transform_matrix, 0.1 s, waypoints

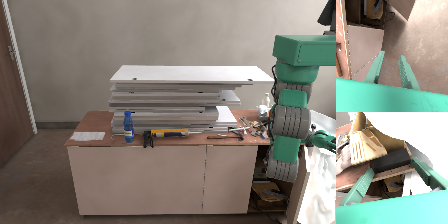R 507 -148 23, 87 -4 -50, -5 -100 0, 104. L 247 142 114, 21 -7 -98, -98 1 -21, 37. Base. Camera -893 701 817, 92 0 -39, 0 -100 0
right matrix: 0.498 -0.049 0.866 0.507 -0.026 -0.999 -0.041 -0.148 0.867 -0.002 -0.499 0.023; gripper: 0.104
left matrix: -0.020 -0.978 0.209 0.247 -0.997 0.005 -0.071 0.142 0.068 -0.210 -0.975 0.114; gripper: 0.037
base: 0.000 0.000 0.000

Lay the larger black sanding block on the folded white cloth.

right matrix: 0.499 -0.049 0.865 0.531 -0.026 -0.999 -0.041 -0.148 0.866 -0.002 -0.500 0.020
left matrix: -0.020 -0.978 0.208 0.248 -0.997 0.005 -0.071 0.142 0.069 -0.209 -0.976 0.114
